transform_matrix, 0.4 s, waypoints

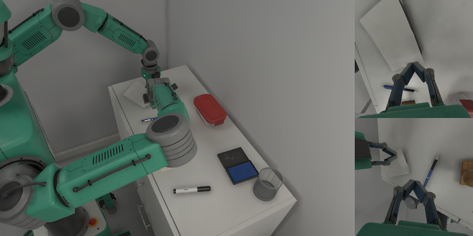R 531 25 928, 14 54 -83, -21 -80 -56, 0. L 599 148 876, 0 0 -100, 99 11 0, 0. Base. Camera 161 -704 1709, 38 56 -73, 83 -56 1
right matrix: 0.969 -0.207 0.137 0.531 -0.248 -0.803 0.541 0.025 -0.002 -0.558 -0.830 0.928; gripper: 0.000
left matrix: -0.114 0.993 0.003 0.599 0.993 0.114 -0.002 0.148 -0.003 0.003 -1.000 0.876; gripper: 0.000
base: 0.000 0.000 0.000

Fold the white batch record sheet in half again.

right matrix: 0.969 -0.207 0.137 0.531 -0.248 -0.803 0.542 0.025 -0.002 -0.559 -0.829 0.928
left matrix: -0.112 0.994 0.002 0.591 0.994 0.112 -0.005 0.169 -0.005 0.002 -1.000 0.900
